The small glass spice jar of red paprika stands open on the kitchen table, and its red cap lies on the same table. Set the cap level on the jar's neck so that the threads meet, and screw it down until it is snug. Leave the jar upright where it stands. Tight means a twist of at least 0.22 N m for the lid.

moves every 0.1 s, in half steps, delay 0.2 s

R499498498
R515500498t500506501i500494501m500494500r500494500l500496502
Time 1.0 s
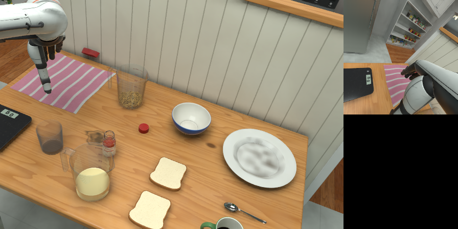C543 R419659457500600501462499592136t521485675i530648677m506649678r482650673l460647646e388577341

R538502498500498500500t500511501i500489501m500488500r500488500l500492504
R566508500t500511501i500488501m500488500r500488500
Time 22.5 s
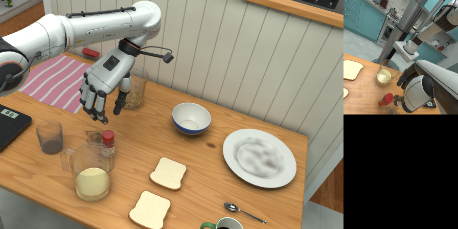C543 R476664426498600498430497428030t521541676i530592678m506592678r482593673l461595655e426594376

hold
R497498499
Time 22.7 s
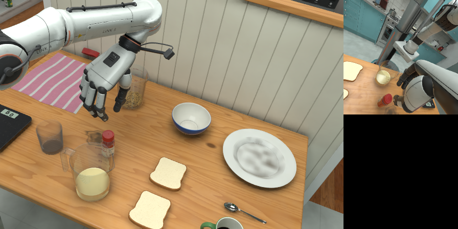C543 R476662426498600498430497428030t521541676i530592678m506592678r482593673l461595655e427590377

hold
hold
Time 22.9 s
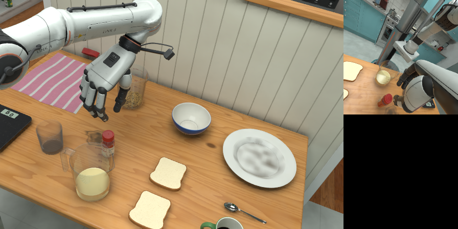C543 R476662426498600498430497428030t521541676i530592678m506592678r482593673l461595655e427590377

Rt500496500i500504500m500504500r500504500l500504500
Rt500490500i500510500m500509500r500510500l500510500
Rt500485500i500514500m500514500r500513500l500515500
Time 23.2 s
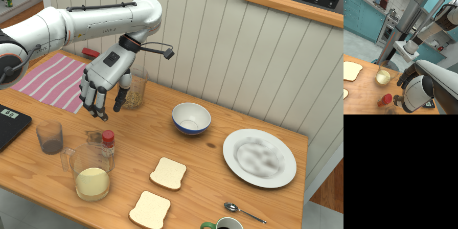C543 R476662427498600498430497428030t521541676i530592678m506592678r482593673l461595655e427590377

Rt500484500i500516500m500516500r500513500l500515500
Rr500511500l500510500
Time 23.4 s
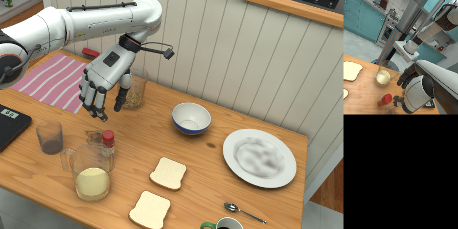C543 R476662427498600498430497428038t521537677i530596678m506597678r482597673l461600655e427590377

Ri500505500m500505500
hold
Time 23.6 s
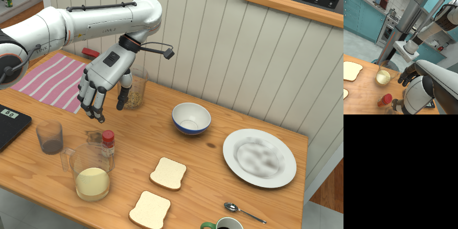C543 R476662427498600498430497428059t521526677i530607678m506607678r482606673l461611655e427590377

hold
hold
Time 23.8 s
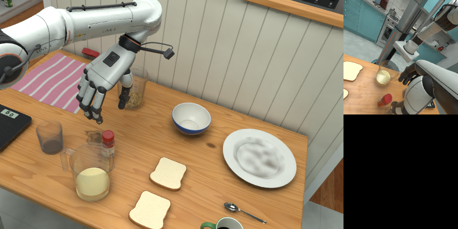C543 R476662427498600498430497428069t521521677i530612678m506612678r482612673l461615655e427590377

hold
hold
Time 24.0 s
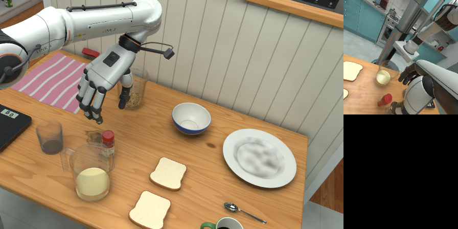C543 R476662427498600498430497428070t521521677i530612678m506612678r482613673l461615656e427590377

hold
hold
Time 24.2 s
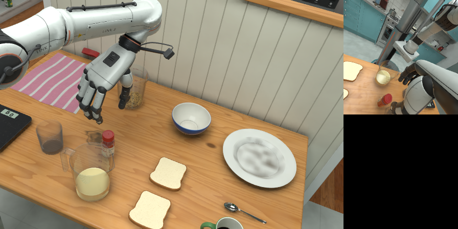C543 R476662427498600498430497428070t521521677i530612678m506612678r482613673l461615656e427590377

hold
hold
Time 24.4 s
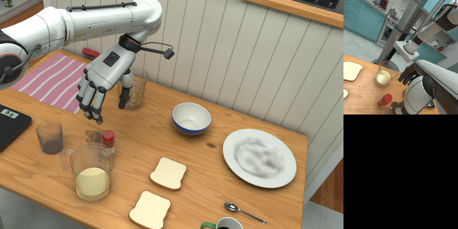C543 R476662427498600498430497428070t521521677i530612678m506612678r482613673l461615656e427590377

hold
hold
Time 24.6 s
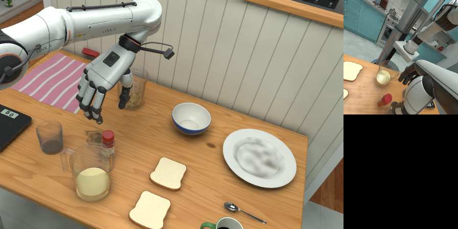C543 R476662427498600498430497428070t521521677i530612678m506612678r482613673l461615656e427590377

done
